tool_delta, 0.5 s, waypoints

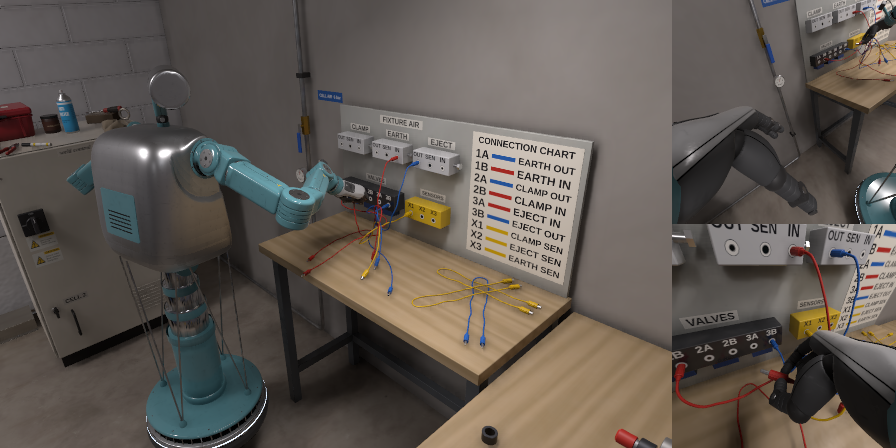R 29 620 1551, 2 79 61, 99 4 -9, 2, tips 18 34 106, 19 56 108, 6 45 63. L -707 560 1871, 21 91 -36, -87 0 -50, 96, tips 15 12 123, 21 -106 124, 4 -106 125. Base. Camera 790, -2 41 91, 100 6 0

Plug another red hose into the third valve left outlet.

R522528505474500536499t501507497i501493496m500500500 L500500500 B500500500
